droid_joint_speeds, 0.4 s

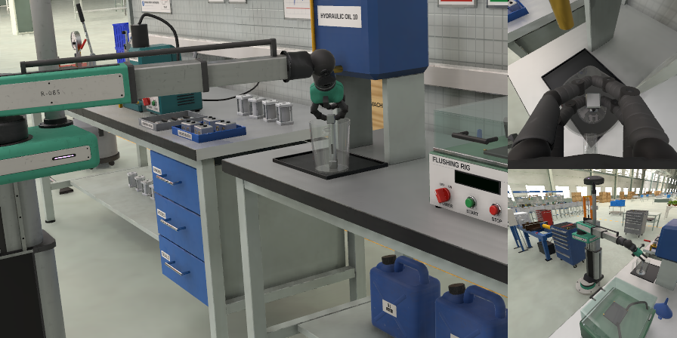R joints -76 163 195 45 -71 18, 118 929 176, -57 48 -67, 64 77 0, 0, tips 18 -5 146, 18 4 146, -18 18 146, -18 -16 146. Torso joints 861. Camera 2078 -405 610, -85 46 -24, 49 87 -7

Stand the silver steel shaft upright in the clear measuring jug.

[0.00, 0.000, 0.000, 0.00, 0.00, 0.00, 0.62, 0.000, -0.091, 0.017, 0.000, 0.114, 0.029, 0.000, 0.102, 0.026, 0.000, -0.104, 0.026, 0.000]
